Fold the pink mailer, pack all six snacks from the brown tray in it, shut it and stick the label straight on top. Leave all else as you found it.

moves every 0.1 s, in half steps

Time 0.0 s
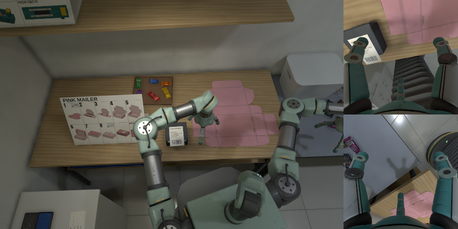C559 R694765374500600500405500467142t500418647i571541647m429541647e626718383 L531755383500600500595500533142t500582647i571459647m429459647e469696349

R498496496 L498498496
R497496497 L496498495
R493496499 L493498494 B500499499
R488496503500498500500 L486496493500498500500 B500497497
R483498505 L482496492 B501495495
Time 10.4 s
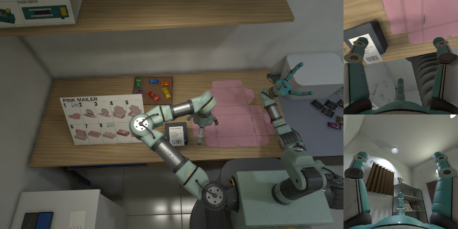C559 R634710420517405472473523406142t500418647i571541647m429541647e642770368 L529755382500600500595500532142t500582647i571459647m429459647e465698354

R391540417533498388500
R480556384545482395500e633502473
R537562365545470395500e652500459
R562568357539464391500e657492449
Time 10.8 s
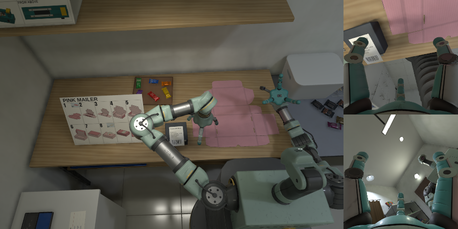C559 R621719404464420453502550413142t500418647i571541647m429541647e661771364 L530755382500600500595500532142t500582647i571459647m429459647e465698354

R570572355532464386500e657480441
R572580360522464379500e652468434
R563584371509466368500e640454439
R536580403496470359500e610442461
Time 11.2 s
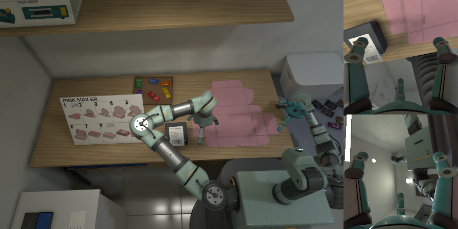C559 R631735381435463434553541426142t500418647i571541647m429541647e687768352 L530754382500600500595500532142t500582647i571459647m429459647e465698354

R501570446485480364500e569436494
R469554487480492380500e530438525
R448542518477502396500e502440544
R441536533478510406500e488444551
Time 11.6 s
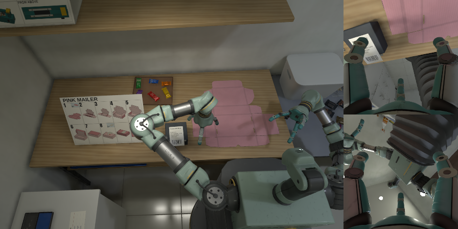C559 R629747376430506429570486430142t500418647i571541647m429541647e695758353 L530754382500600500595500532142t500582647i571459647m429459647e465698354

R440532541479516412500e481444555
R444530543481522416500e480444552
R450528546483526418500e480442550
R456526546484532422500e480442546
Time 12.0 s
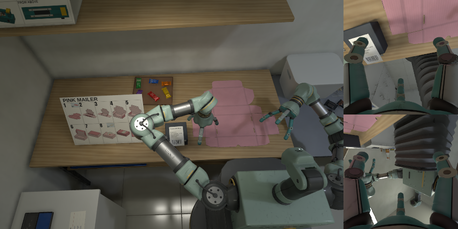C559 R619754383432533434545447428142t500418647i571541647m429541647e692749361 L530755382500600500595500532142t500582647i571459647m429459647e465698354

R462524549488534425500e480440543
R468522549490538429500e481440539
R476520552494542433500e481440537
R482518553495544437500e481440533
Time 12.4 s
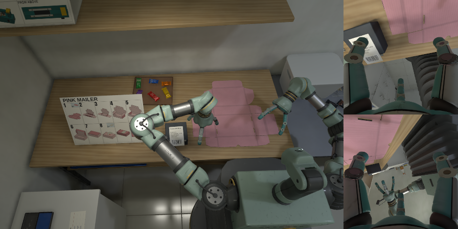C559 R613759392439556444504432427142t500418647i571541647m429541647e689739368 L530755382500600500595500532142t500582647i571459647m429459647e465698354

R487514555497546442500e481440531
R489510555499548444500e480442528
R493508556500548448500e482440525
R497504554504548452500e484440521
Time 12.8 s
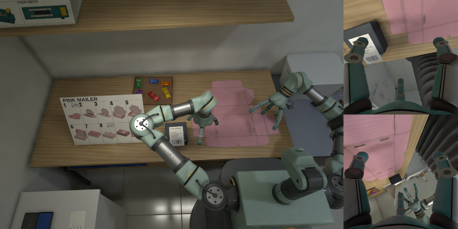C559 R612762402448575459462436433142t500418647i571541647m429541647e687730372 L530755382500600500595500532142t500582647i571459647m429459647e465698354

R503500554506548458500e484442519
R506496553507548462500e487448513
R508494553509548467500e485452513
R510490551509546469500e485452511
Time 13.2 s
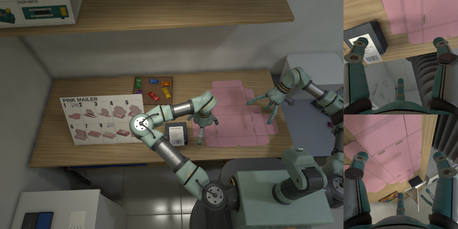C559 R613762412457587475432451446142t500418647i571541647m429541647e685720375 L530754382500600500595500532142t500582647i571459647m429459647e465697354

R512490549510544473500e487452511
R514486547510542475500e487456509
R514486543512540479500e487456507
R515480541512538481500e488456505
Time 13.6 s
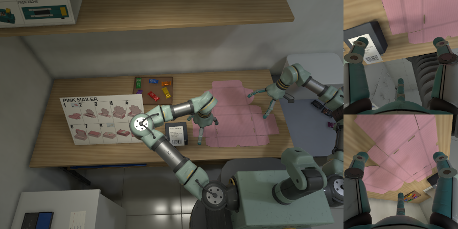C559 R615761421466594489414465463142t500418647i571541647m429541647e683712376 L530755382500600500595500532142t500582647i571459647m429459647e465698354

R515482537511534485500e490460503
R513482535511532487500e490470503
R513480533511528489500e490472503
R512482529511526489500e490476503
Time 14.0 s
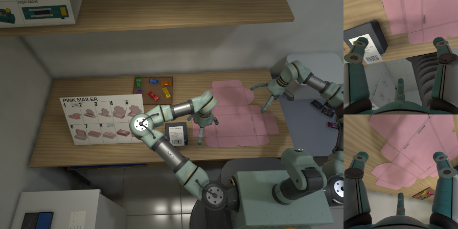C559 R617759428473596501406474479142t500418647i571541647m429541647e682706376 L530754382500600500595500532142t500582647i571459647m429459647e465697354

R512484525511524491500e492476501
R510486521509520493500e492482501
R511486517508518495500e492480501
R509486515506514497500
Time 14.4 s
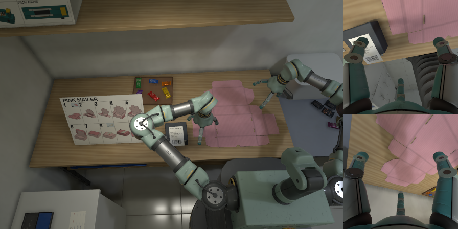C559 R619757433478597509403479489142t500418647i571541647m429541647e681702376 L530755382500600500595500532142t500582647i571459647m429459647e465698354

R507488511504512496500
R505490506504508498500
hold
R502496500
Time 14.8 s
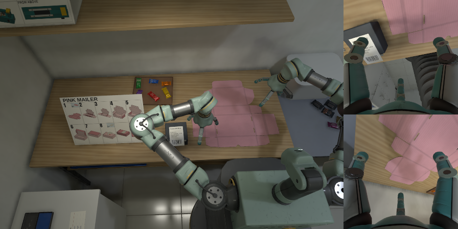C559 R620755434480597513402481494142t500418647i571541647m429541647e681701376 L530755382500600500595500532142t500582647i571459647m429459647e465698354

hold
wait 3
R501496494
hold
hold
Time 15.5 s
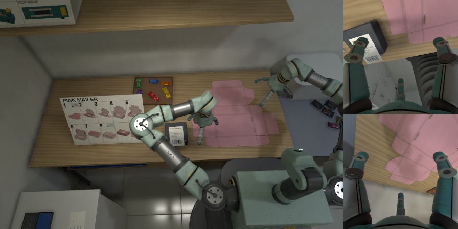C559 R620755434480597513402481494142t500418647i571541647m429541647e681701376 L530755382500600500595500532142t500582647i571459647m429459647e465698354

hold
hold
R491512541t500508500i493496500m507496500 L514498505500474500500t500492500i493504500m507504500
R479526583t500512500i490494500m510494500 L527498510500448500500t500488500i489506500m511506500
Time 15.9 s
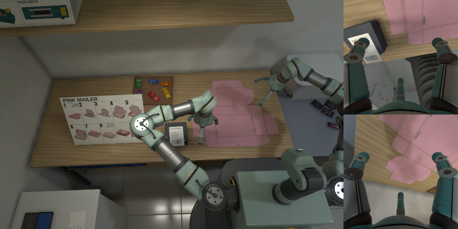C559 R620756437480597513402481494138t500423647i567538647m434538647e680701376 L531754382500600500592500538138t500577647i567461647m433462647e466698355

R471536608t500511500i490494500m510495500 L537498515500434500500t500489500i490506500m510506500
R469536610t500508499i491495499m509495499 L537498517500432500500t500492500i491505500m509505500
R473526588t500506500i491495500m509495500 L537498515500434500500t500494500i490506500m510506500
R484514553t500505500i490495500m509494500 L539496513502428500500t500495500i490506500m510506500
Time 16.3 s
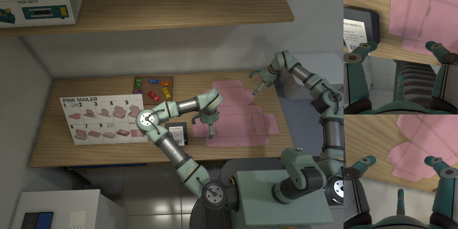C559 R615762455480597512402481494112t500434647i554531647m446532647e661705384 L537755386500600500570500571110t500566647i554469647m446469647e471699360

Rt500506500i490494500m510494500 L543498514502424500500t500494500i491506500m509505500
Rt500507500i490494500m510494500 L547498514500420500500t500493500i490506500m510506500
Rt500508500i490494500m510494500 L547500514500420500500t500492500i490506500m510506500
Rt500508500i490494498m510494498 L547500516500420500500t500492500i490505500m510506500
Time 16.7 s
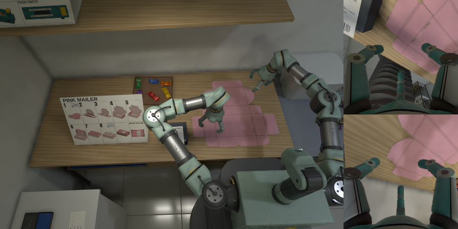C559 R614762457480597513402481494088t500443647i542524647m457524647e657706385 L544755389500600500532500595087t500557647i542476647m458476647e477702366

Rt500508500i490494494m510494494 L545500516500420500500t500492500i490506500m510506500
Rt500509500i490494490m510494490 L545498516500418500500t500491500i489506500m511506500
Rt500509500i489494488m511494488 L547500516502418498500t500492500i489506500m511506500
Rt500512494i491495492m509495492 L553502518504420494500t500489500i489506500m511506500
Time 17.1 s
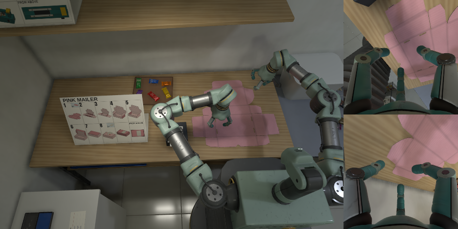C559 R614762457480597513402481494058t500454647i528516635m472516635e657706385 L551755392500600500485500599061t500546647i530483647m470483647e484705371

Rt500512490i497498496m503498496 L562504521507422489500t500488500i489506500m511506500
Rt500512488i498499499m503499499 L570508526511422485500t500488500i489507500m511507500
Rt500510492i499499499m502499499 L576512526516424481500t500487499i489507499m511507499
Rt500507499i492495496m508495496 L580514529518424479500t500487499i488507499m512507499
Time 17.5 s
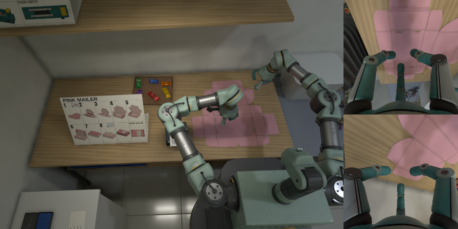C559 R614762457480597513402481494043t500470634i525514633m475514633e657706385 L563757397507599508444497583030t500530647i517490647m483491647e491711375

Rt500495505i499499500m501499500 L580516529518424477500t500487500i495503500m505503500
Rt500497501 L582516531518424475500t500488500i495502500m505502500
Rt500501496 L570514526516436479500t500488500i497502500m503502500
Rt500505495 L547508516511458487500t500498499i495503498m505503498
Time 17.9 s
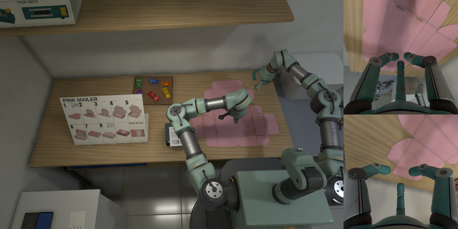C559 R614762457480597513402481494042t500469634i524514633m476513633e657706385 L576760402513597522415499553010t500515647i511494647m489494647e501719379

Rt500506496i492496496m507496496 Lt500490494i483510490m517510490
Rt500500499i500501500m499501500 L506498499t500498499i498501499m502501499
Rt500501500 Lt500489496i489506493m511506493
Rt500499501 Lt500483491i479510483m521510483
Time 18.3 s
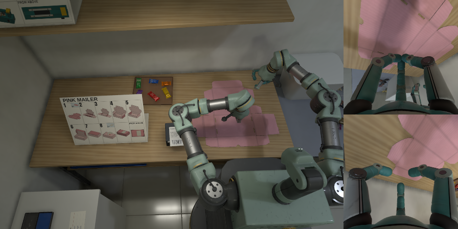C559 R614762457480597513402481494039t500472633i523514632m477514632e657706385 L578760403513596524413500549000t500509644i506498644m494498644e503720380

Lt500479488i474514478m526514478
Ri501500500 Lt500504502i502497502m498497502
Lt500497499i492503496m508503496
L498496496t500488494i482509488m518509488
Lt500502501i501498501m499498501
Lt500497499i494503497m506502497
Lt500502502i504497502m496497502
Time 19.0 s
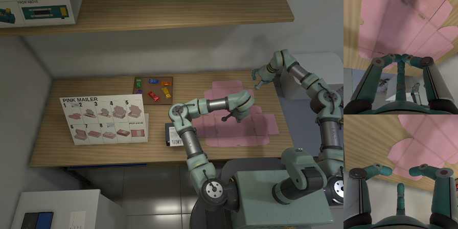C559 R614762457480597513402481494041t500471633i524514633m475514633e657706385 L578760402513596524413500549000t500510645i506497645m494497645e503720380

Lm497497502
hold
hold
R498506496 L500504498e504516500
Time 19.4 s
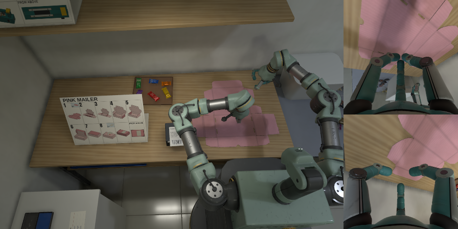C559 R614762457480597513402481494041t500471633i524514633m475514633e657706385 L578760403513596524413500549005t500511646i509495646m491495647e503720380

R498520496e488524503 L500520498e502532500
R498540496e488544503 L500540498e502548500
R500556496e490558503 L498556498e500560500
R500566496e490568503 L498566498e500568498
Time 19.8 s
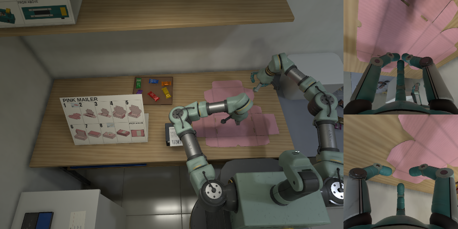C559 R614770457480597513402481494041t500471633i524514633m475514633e657711385 L578767403513596524413500549005t500511646i510495646m491495647e503726380

R500560496e490564503 L500560498e500564500
R500556496e490562503 L500556498e500562500
R500552496e490560503 L500554496e500558500
R500546496e490556503 L500548496e500554500
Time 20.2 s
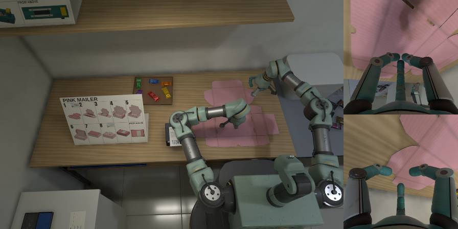C559 R614780457480597513402481494041t500471633i524514633m475514633e657721385 L578777402513596524413500549005t500511646i510495646m491495647e503737380

R500532496e488546503 L500534498e502542500
hold
L500502498
hold
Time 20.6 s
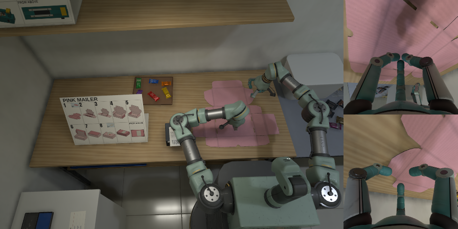C559 R614783457480597513402481494041t500471633i524514633m475514633e657726385 L578781403513596524413500549005t500511646i510495646m491495647e503742380

hold
hold
hold
R502526496 L500526498t500497500i498501500m503502500
R504550494500502500500 L502550498t500495500i496502500m504503500
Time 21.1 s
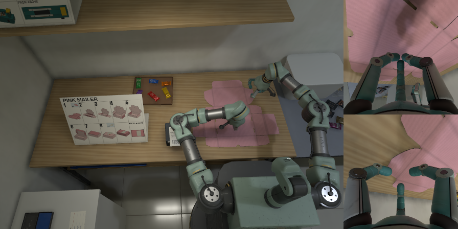C559 R614784457480597513402481494041t500471633i524514633m475514633e657727385 L578781403513596524413500549005t500510646i509495646m491495647e503742380

R508562495 L504564498m505503500
R506552497 L506558501t500495500i496502500e502534496
R504532496 L506546499t500496498i495503498m506503497e500518498
L502540498t500486492i482510488m518511487
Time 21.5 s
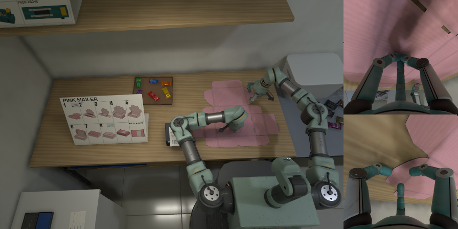C559 R615793457480597513402481495041t500471633i524514633m475514633e659732385 L579791403513596524413500549000t500507648i507496647m493496648e503748379

L500534496t500475484i470517475m531518474
L498540496500500500500t500469477i465520465m537521462
R500502500500500498500 L501540494
Lm536521463
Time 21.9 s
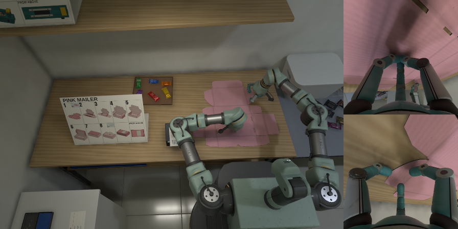C559 R615793456481597513402481495041t500471633i524514633m475514633e658733385 L579792403514595527413499549000t500505645i504496645m495496647e502748379

hold
R502500500
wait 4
R502500502
hold
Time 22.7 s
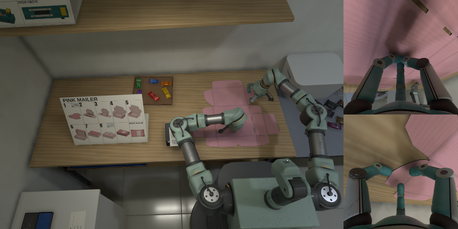C559 R615794456481597513402482495041t500471633i524514633m475514633e658733385 L579792403514595527413499549000t500505645i504496645m495496647e502748379

hold
hold
R502506500500500502500
R500510500
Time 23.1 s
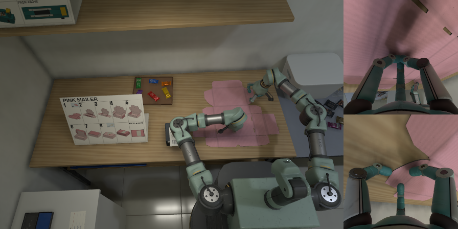C559 R615794456481597513402481495041t500471633i524514633m475514633e657733385 L579792403514595527413499549000t500504645i504496645m495496647e502748379

R498512500
R494506499
R486502499
R480502498
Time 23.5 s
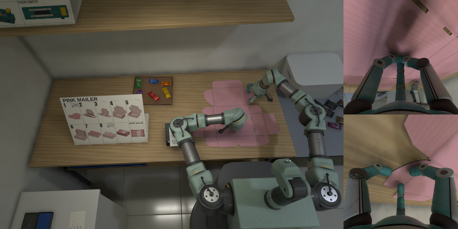C559 R614795456481597513402481495041t500471633i524514633m475514633e657734385 L579792403514595527413499549000t500505645i504496645m495496647e502748379

R480502498t500501500
R484498499
R484486499t500503499
R480470498t500504499
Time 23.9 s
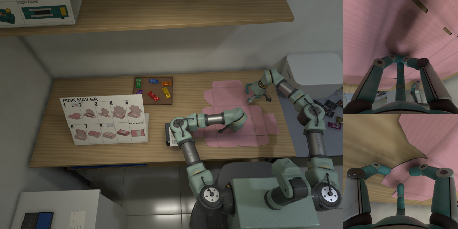C559 R613794456481597513402482496044t500467634i524514633m475514633e655734386 L579792403513595527413499549000t500505645i504496645m495496647e502748379

R474456498500498502500t500506498
R468452497t500508497
R460456497t500510496
R460466497500498504500t500512495
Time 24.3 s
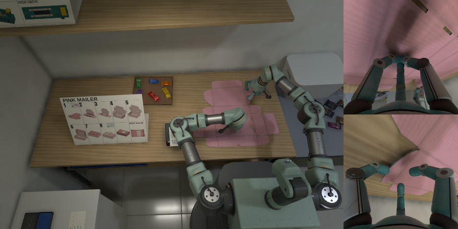C559 R609787457481597514402482496044t500466634i524514633m475514633e653730386 L579792403513595527413498549000t500505645i504496645m495497647e502748379

R492492499499496514500t500513495
R532520501498494526500
R554542501498496528500t500507499 Li467521467
R550548500498496522500t500503501
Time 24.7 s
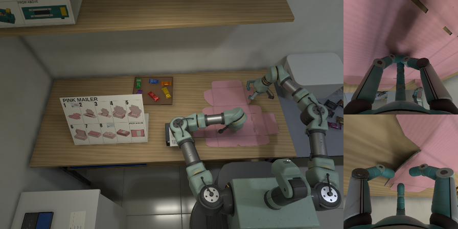C559 R613789457470594513405470493037t500478630i524514633m475514633e658732385 L579792403513595527413499549000t500505645i504496645m495496647e502748379

R524536498499498514500t500501501
R502520498499498510500t500498502
R476510498t500495502
R458502498t500494502
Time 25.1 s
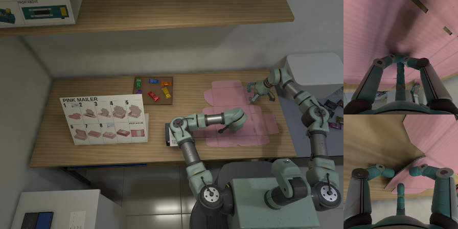C559 R613793457465593512407465492039t500475632i524514633m475514633e661736385 L579792403514595527413499549000t500504645i504496645m495496647e502748379

R460500499
Rt500497501
hold
hold
R500500498
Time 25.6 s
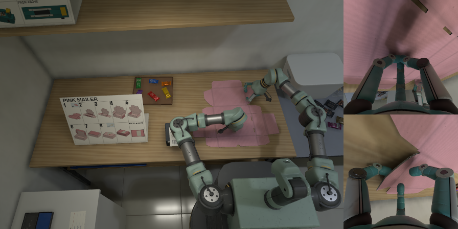C559 R609793456464593512407465492041t500471633i524514633m475514633e658736385 L579792403514595527413499549000t500504645i504496645m495496647e502748379

hold
Rt500501499
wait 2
R498500500501502492500i496498500m504498500
R496500502499502484500t500501500m504497500
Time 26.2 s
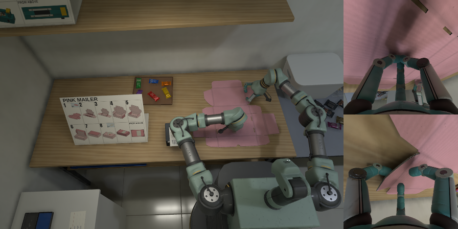C559 R609793456466593512406467493039t500471632i523513633m477513633e658736385 L579792403514595527413499549000t500505645i504496645m495496647e502748379

R492496501497502486500i496497500m504497500
R492492499i496497500m504497500
R494490499494500499500i496497500m505498500
R494490499494500503500i496498500m505498500
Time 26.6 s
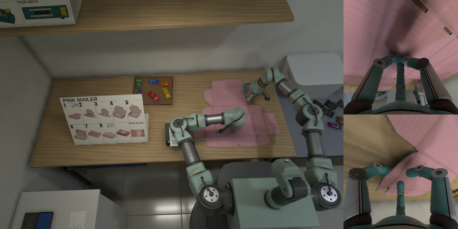C559 R607792456471595510404471494031t500471633i518510633m482510633e654734386 L579792403514595527413499549000t500505645i504496645m495496647e502748379

R494492499492500503500i496498500m505498500
R492494499492500503500i496498500m504497500
R494496499i496498500m504497500
R496498500494500501500t500497500i496498500m504497500
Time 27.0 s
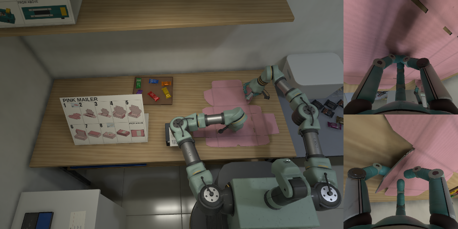C559 R606791456469595506405469495024t500470633i513508633m487507633e649734387 L579792403514595527413499549000t500504645i504496645m495496647e502748379

Ri496498500m505497500
R498500500496500502500i496497500m505497500
Ri496497500m505497500
Ri495497500m505497500
